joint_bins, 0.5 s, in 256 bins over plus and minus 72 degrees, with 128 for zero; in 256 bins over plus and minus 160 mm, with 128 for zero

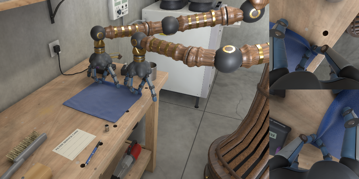R joints 28 78 -65 35 62 -93 -29, 912 -423 176, 1 -1 -100, 84 54 0, 1, tips 0 -1 177, 119 0 175, 0 20 176, -116 0 177. L joints -13 79 -76 48 72 -92 82, 749 -239 174, 1 0 -100, -93 -37 -1, 1, tips 0 -2 175, 116 0 177, 0 -23 175, -116 0 177. Torso joints 279. Camera 1122 749 820, -28 -81 -52, -94 34 -2

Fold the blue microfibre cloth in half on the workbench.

130 130 131 139 126 127 134 0 128 128 128 128 128 128 128 128 128 128 128 128 131 133 129 132 126 123 128 0 128 128 129 128 128 128 128 128 128 128 128 128 128
